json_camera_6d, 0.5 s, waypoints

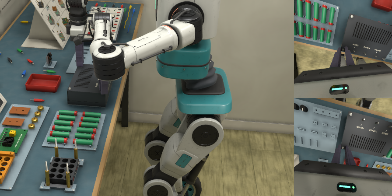R -263 -142 1927, -4 85 53, -1 53 -85, 16. L -156 -33 1758, -3 85 53, -30 -51 80, 16. Base. Camera 984, 4 -85 -53
{"right": {"position": [-0.263, -0.142, 1.927], "rotation": [0.999, 0.036, 0.012, -0.009, 0.526, -0.850], "gripper": 0.016}, "left": {"position": [-0.156, -0.033, 1.758], "rotation": [-0.952, 0.135, -0.275, -0.305, -0.515, 0.801], "gripper": 0.016}, "base": [0.000, 0.000, 0.000]}

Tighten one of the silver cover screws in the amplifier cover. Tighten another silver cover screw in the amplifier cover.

{"right": {"position": [-0.264, -0.142, 1.927], "rotation": [0.429, -0.463, 0.775, 0.903, 0.252, -0.349], "gripper": 0.016}, "left": {"position": [-0.157, -0.033, 1.758], "rotation": [-0.124, 0.521, -0.845, -0.992, -0.093, 0.089], "gripper": 0.016}, "base": [0.000, 0.000, 0.000]}
